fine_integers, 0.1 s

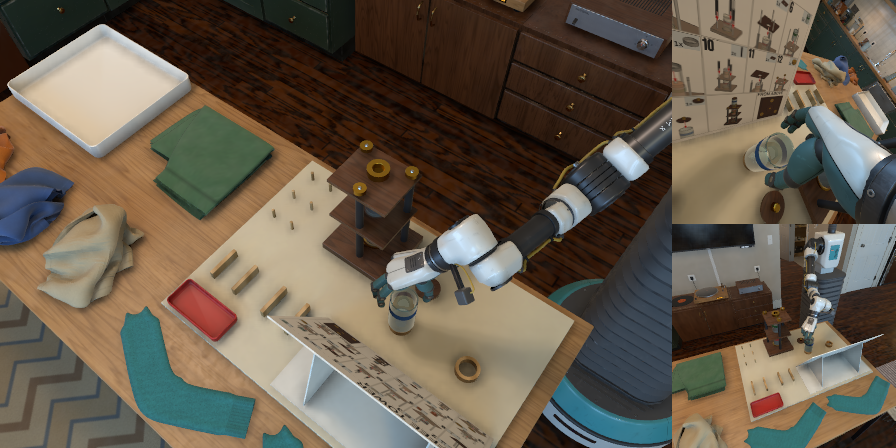R 602 -485 138, 0 0 -100, 64 -77 0, 76, tips 15 1 124, 24 92 125, 7 92 125, -10 40 66, -21 39 60. Base. Camera 1088 -231 1199, -42 -37 -83, -62 78 -3
60155,-48450,13802,-29572,-10599,1,7633,1477,103,12444,2377,9237,12549,659,9235,12546,-1022,3990,6578,-2112,3942,5957,0,0,0

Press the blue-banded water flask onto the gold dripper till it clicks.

60157,-48381,12376,-29586,-10598,-5,7642,1489,163,12444,2371,9178,12544,652,9197,12507,-1028,3980,6562,-2115,3948,5939,-8,-15,0
